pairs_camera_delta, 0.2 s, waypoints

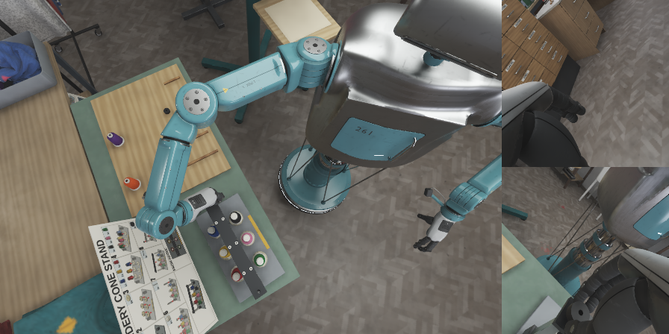R -133 114 744, 2 30 95, 82 -55 16, 20, tips 15 29 124, 22 65 125, 4 65 125. L 636 243 893, 3 31 95, 28 -92 29, 96, tips 15 12 123, 21 -106 124, 4 -106 125. Base. Camera 928, -3 -31 -95

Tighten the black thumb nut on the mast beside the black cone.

R: rotation rx=+0.8 ry=+8.3 rz=+25.7 grip=-15 thumb thumb_x=+2 thumb_y=+13 thumb_z=-3 index index_x=-1 index_y=-9 index_z=-2 middle middle_x=+0 middle_y=-4 middle_z=-1 | L: position x=+0 y=+0 z=+0 | base forward=+0 left=+0 turn_left=+0.0
